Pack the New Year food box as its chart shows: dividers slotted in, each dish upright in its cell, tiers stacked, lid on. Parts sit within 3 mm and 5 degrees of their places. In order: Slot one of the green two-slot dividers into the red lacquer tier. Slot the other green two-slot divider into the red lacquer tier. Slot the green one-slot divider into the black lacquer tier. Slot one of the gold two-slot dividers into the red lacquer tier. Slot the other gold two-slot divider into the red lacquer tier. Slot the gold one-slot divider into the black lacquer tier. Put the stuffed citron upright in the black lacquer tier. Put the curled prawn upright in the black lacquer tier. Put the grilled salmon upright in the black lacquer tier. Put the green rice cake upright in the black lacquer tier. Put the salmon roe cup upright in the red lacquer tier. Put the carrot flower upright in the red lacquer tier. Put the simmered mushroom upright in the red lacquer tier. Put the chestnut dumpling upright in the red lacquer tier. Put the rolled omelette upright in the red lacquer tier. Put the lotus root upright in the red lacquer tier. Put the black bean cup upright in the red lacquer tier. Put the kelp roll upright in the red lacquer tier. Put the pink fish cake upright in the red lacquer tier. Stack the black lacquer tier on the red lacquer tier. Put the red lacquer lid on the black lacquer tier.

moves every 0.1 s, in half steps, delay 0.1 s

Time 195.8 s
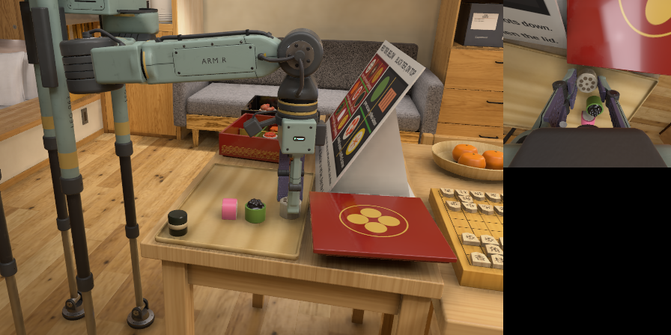C521 R520584432500600500503500400035e433534453

R499436502500488500500
R500434504500476500500
R502446520500468500500
R505466538500466500500
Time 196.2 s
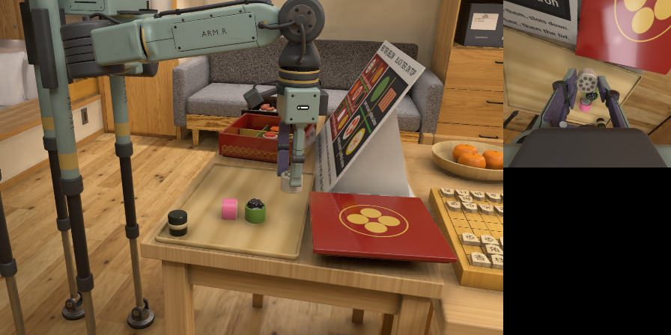C521 R520571434500600500518500402036e434527454

R507484555499464502500e499488502
R508496565499464502500
R510500573500464500500
R511502572503466499500e505502499
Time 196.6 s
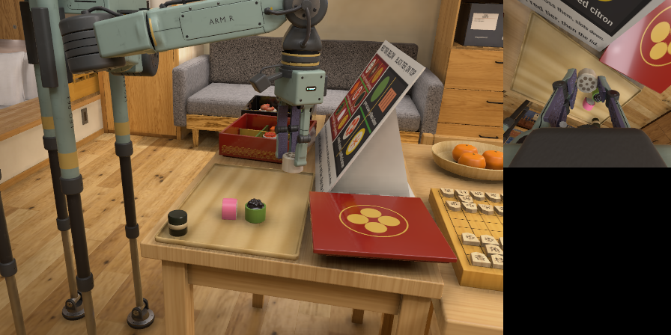C521 R522569447500600499544499410035e434526454

R512502570502466501500
R511500572500464500500e510484503
R511500572500464500500e508470507
R510498569502466501500
